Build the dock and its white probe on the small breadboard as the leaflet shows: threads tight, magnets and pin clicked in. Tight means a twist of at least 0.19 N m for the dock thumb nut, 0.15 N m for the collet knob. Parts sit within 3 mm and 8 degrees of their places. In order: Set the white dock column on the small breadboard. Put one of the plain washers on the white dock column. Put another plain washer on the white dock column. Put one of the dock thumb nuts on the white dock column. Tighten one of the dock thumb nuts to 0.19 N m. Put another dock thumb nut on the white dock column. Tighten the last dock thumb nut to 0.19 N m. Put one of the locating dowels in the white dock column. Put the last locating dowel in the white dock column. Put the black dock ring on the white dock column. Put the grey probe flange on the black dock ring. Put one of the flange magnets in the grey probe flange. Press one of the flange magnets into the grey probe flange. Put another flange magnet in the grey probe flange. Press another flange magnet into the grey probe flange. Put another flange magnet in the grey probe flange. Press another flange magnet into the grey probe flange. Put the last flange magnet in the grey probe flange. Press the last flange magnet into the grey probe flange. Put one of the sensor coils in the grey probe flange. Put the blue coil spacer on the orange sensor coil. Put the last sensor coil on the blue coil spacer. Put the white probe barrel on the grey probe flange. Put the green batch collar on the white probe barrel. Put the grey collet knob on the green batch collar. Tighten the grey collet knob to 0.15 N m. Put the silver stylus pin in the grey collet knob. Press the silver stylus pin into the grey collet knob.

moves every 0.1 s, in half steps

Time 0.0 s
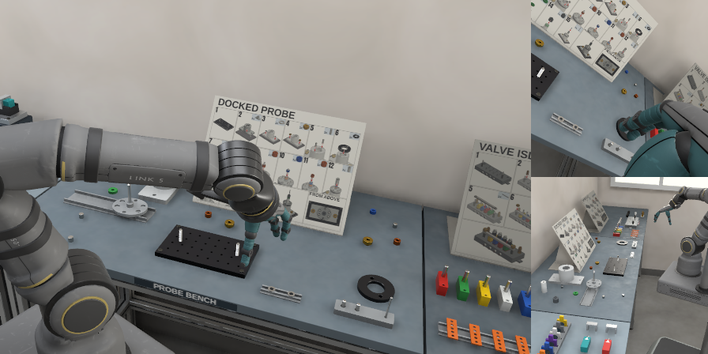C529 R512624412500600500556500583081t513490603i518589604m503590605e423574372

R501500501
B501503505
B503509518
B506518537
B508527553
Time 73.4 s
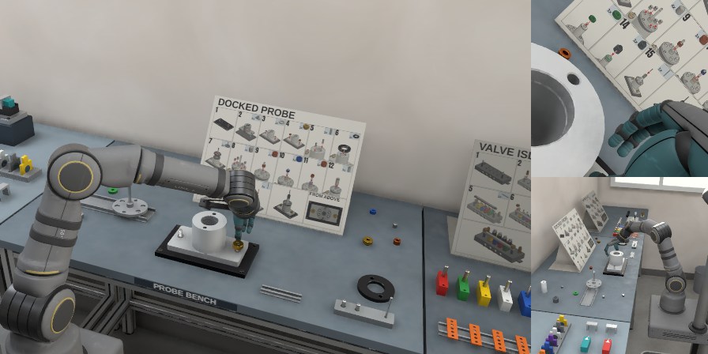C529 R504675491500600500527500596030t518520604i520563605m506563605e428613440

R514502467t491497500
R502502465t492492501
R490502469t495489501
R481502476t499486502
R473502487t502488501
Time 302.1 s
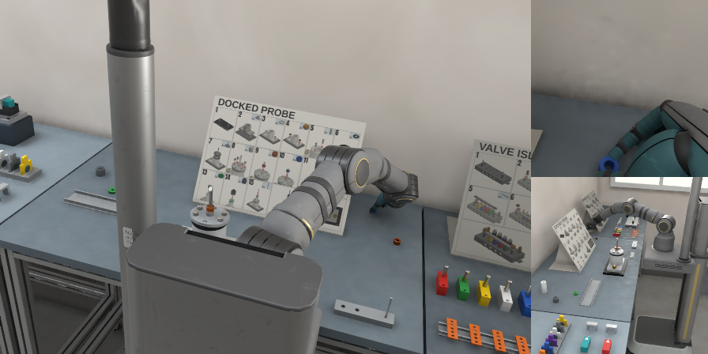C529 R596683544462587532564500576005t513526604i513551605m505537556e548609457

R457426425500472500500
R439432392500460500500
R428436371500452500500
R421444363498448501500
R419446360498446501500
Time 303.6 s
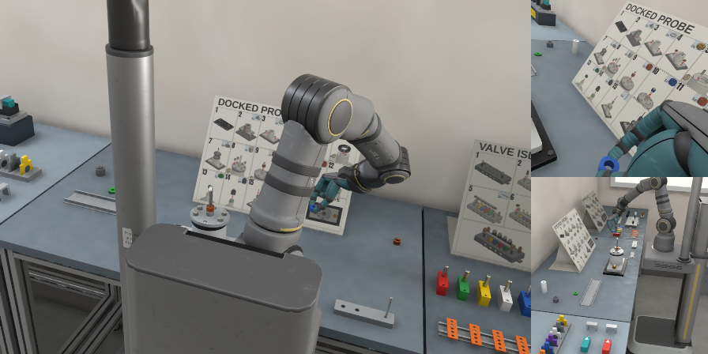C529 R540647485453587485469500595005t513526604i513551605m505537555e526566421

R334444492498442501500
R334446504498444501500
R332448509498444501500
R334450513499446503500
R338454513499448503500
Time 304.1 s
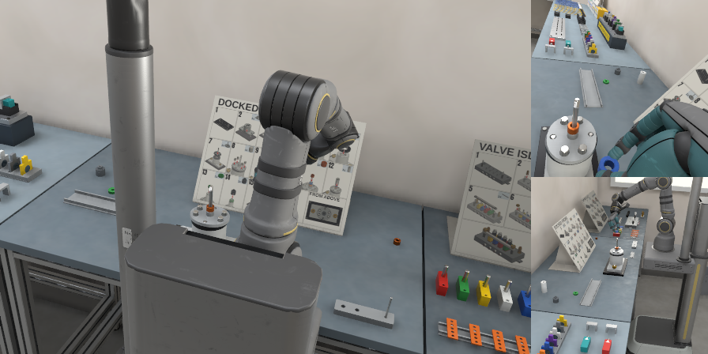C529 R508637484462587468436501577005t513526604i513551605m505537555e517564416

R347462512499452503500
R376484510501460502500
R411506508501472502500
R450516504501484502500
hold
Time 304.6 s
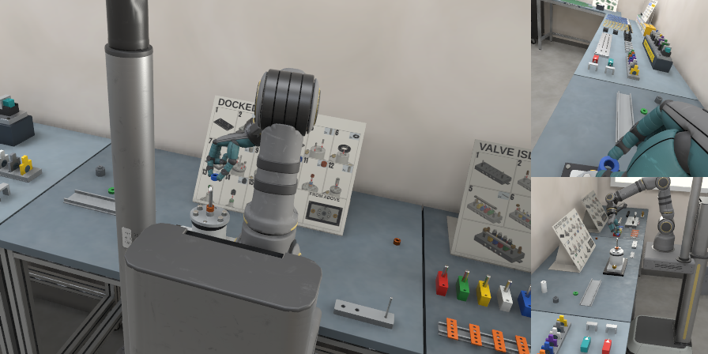C529 R485634486471587460419500559005t513526604i513551605m505537555e516565420

hold
hold
R500500500
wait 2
R503508501502500499500
R503518501504500498500
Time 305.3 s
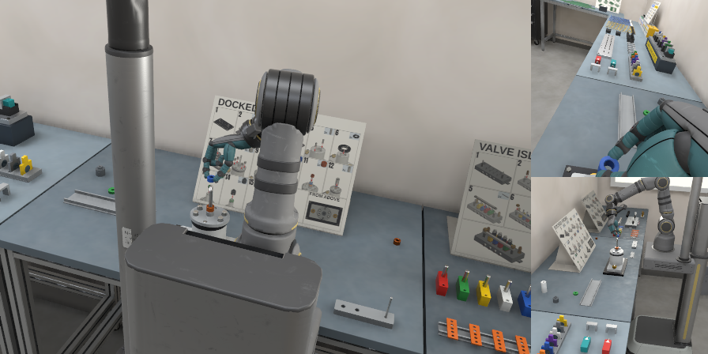C529 R484635486471587460418500558005t513526604i513551605m505537555e516565421

R504524500
R502524499
R502530499
R502538499
R503552501
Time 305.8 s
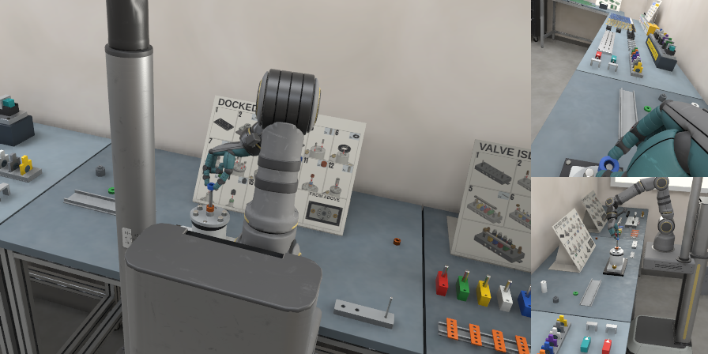C529 R484640486472588461418500558005t513526604i513551605m505537555e516565422

R503558501
R503556501
R502546499
R500530500
hold
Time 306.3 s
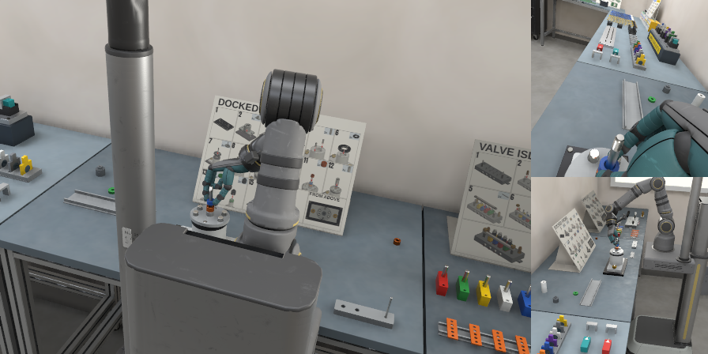C529 R484650486472587461418500558005t513526604i513551605m505537555e517567427

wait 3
Rt500503499i500497499
Rt500501500i500499500
Rt500499500i500501500
Rt500498500i500502500
Rt500498500i500502500
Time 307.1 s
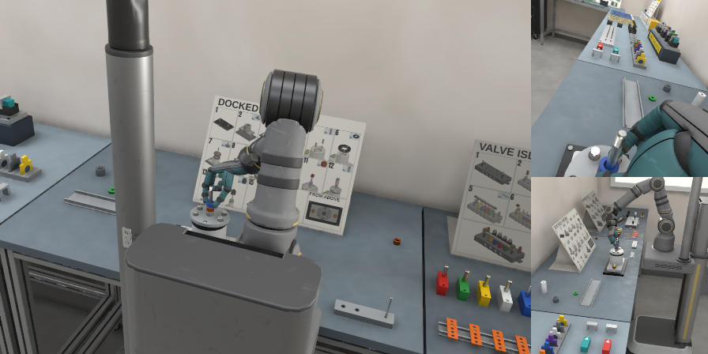C529 R484651486472588461418500558007t513525604i513552605m505537555e518567427

Rt500497500i500503500
Rt500496500i500506500m500500502
Rm500500504
hold
Rm500500505
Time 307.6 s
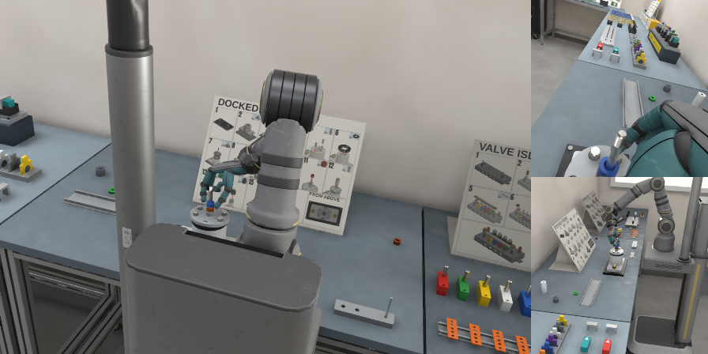C529 R484651486472588461418500558015t513520604i513559605m505537558e518567427

Rt500499500
Rm500500502
Rm500500501
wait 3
R503500501
hold
hold
R503484501
R503468501
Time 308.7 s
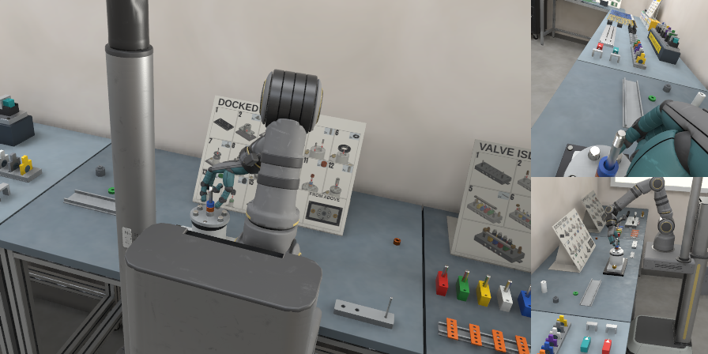C529 R484650486472588461418500558016t513519604i513559605m506536562e518567427

R503448501
R503436501
R503436501
R502444499
R500462500
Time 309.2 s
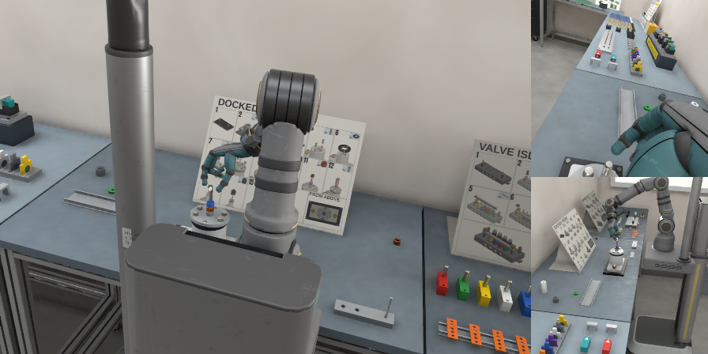C529 R485639486472588461418500558016t513519604i513559605m506536562e516565422

hold
hold
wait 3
Rt500496501i500505501m499500504
Rt500488502i502514502m499503518
Rt500478501i504522501m498521536
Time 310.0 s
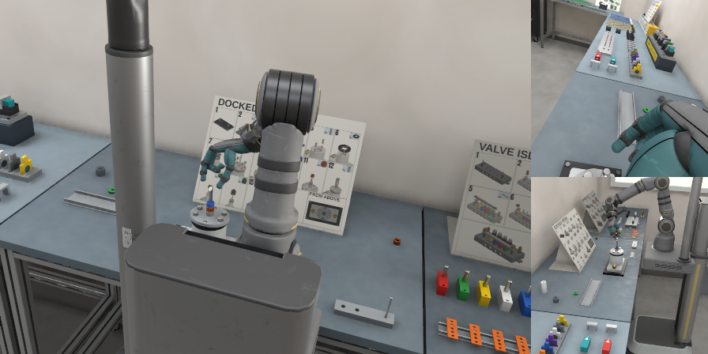C529 R484638486472588461418500558023t513515605i513565607m505536568e516565421

Rt500475498i506523498m499541537
Rt500482497i505516497m501549523
Rm502532507
Rm502517500
hold
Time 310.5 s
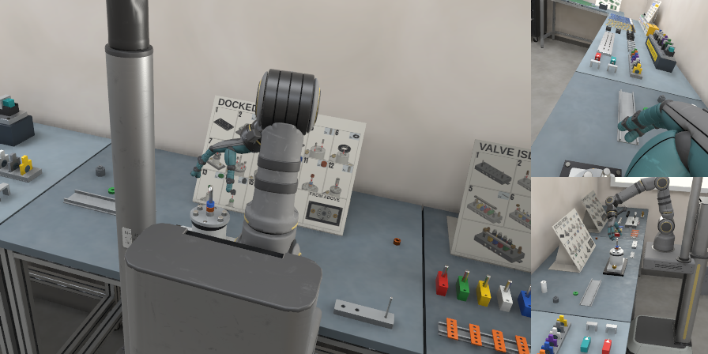C529 R484638486472588461418500558081t512491603i519588605m505586605e516565421

Rm500504500
R510502501502500499500t500508501i500496501m500495500
R531506506504504498500t500514501i500491501m500488500
R561514512504508495500t500515501i501488500m500488500
R596524518507514492500t500512500m500488500
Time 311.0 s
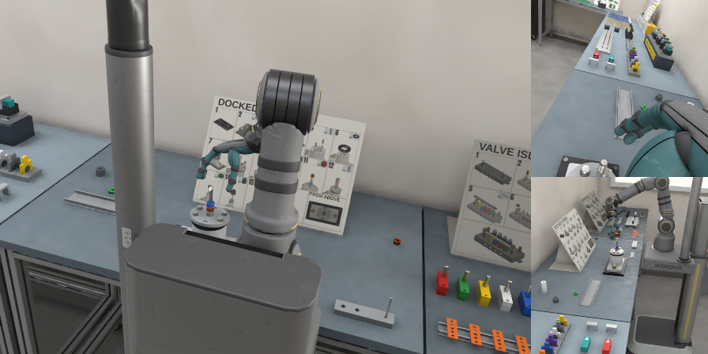C529 R486638487472588462419500558068t513500605i519581606m505581605e516565421

R625532525509518488500t500512500i500492499m500488500
R645538528510520485500t500513500i500489500m500488500
R655540530512522484500t500506500i500487500m500489500
R660542531511522483500t500504500i500493500m500495500
R662542530511524483500t500503500i500495500m500496500
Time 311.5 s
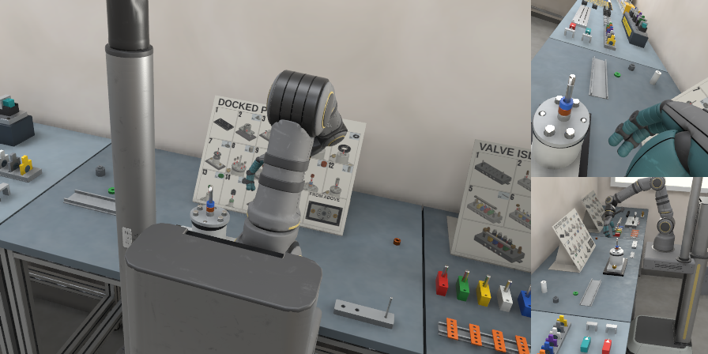C529 R514646492475593472428502569035t513516605i520564605m505563605e522566425

R663542532511524483500t500502500i500499500m500499500
R662542530511524483500t500499500
R662542530512524484500t500501500i500499500m500499500
R662542530512524484500t501506499i500497500m500497500e549534544
R662542530514524483500t500501500i499500500m500500501
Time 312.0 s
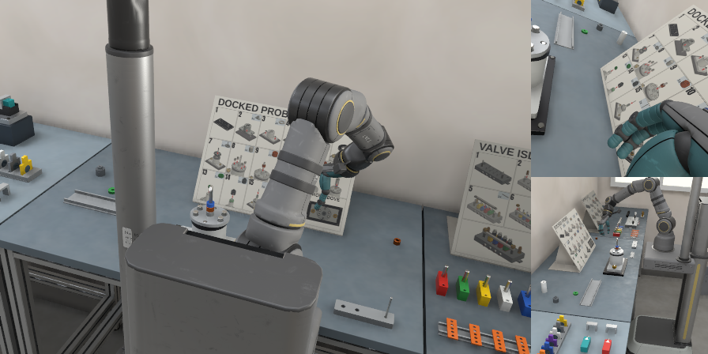C529 R546654498482597482440503580030t513518604i520561605m505561605e531571432

R660544531513524482500i500499500m500500501
R662544530513524482500m500501500
R661544533513522482500t500499500
R661542533513522482500
R659542532514524483500
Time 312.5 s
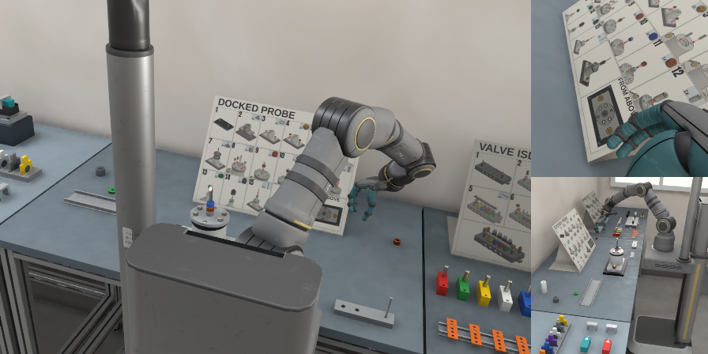C529 R574662504490599491452503588030t513518605i520560605m505561605e543582440

R653544531512524484500
R638546528510522485500
R608548523509516488500
R575544516507510492500
R541532509506506494500
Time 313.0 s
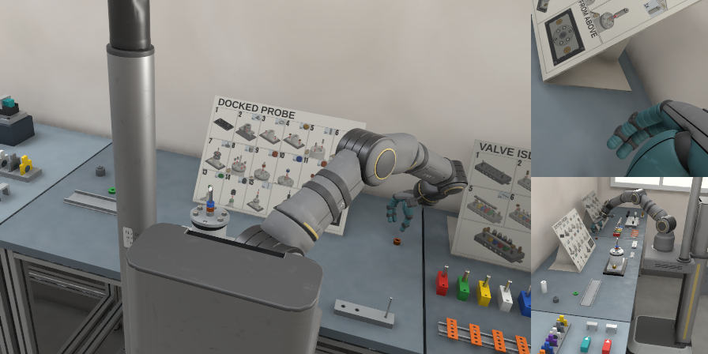C529 R603671509499600499465501594030t513518604i520560605m505561605e556596444

hold
hold
hold
hold
R498524501
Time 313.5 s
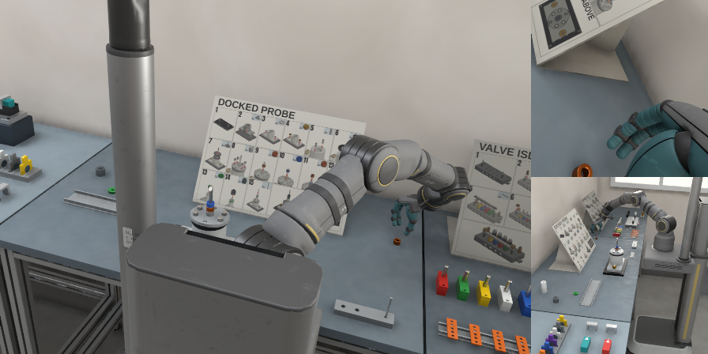C529 R605674510500600500466500594030t513518604i520560605m505561605e557598444

R496546500
R496562500
R496556500
R497538499
hold
